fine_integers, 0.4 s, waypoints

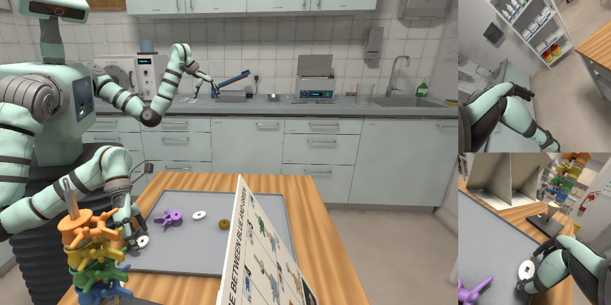R 296 -439 879, 37 -6 -93, -18 -98 -1, 36, tips 12 6 105, 13 73 106, 5 37 62. L 535 167 1109, 0 0 -100, -100 0 0, 81, tips 13 10 103, 18 -89 104, 3 -90 105. Base. Camera 417 -988 1305, 17 91 -37, 98 -19 -1
29648,-43878,87889,30497,-2873,5882,3567,1248,649,10457,1271,7273,10559,508,3680,6236,53518,16654,110859,-22211,22212,47,8060,1278,1032,10332,1781,-8903,10426,343,-8952,10525,0,0,0

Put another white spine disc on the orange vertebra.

29582,-43885,86829,30502,-2877,5887,3635,1254,606,10457,1276,7324,10556,509,3687,6256,53505,16655,110855,-22213,22212,50,8060,1278,1032,10332,1780,-8903,10426,343,-8952,10525,8,9,2
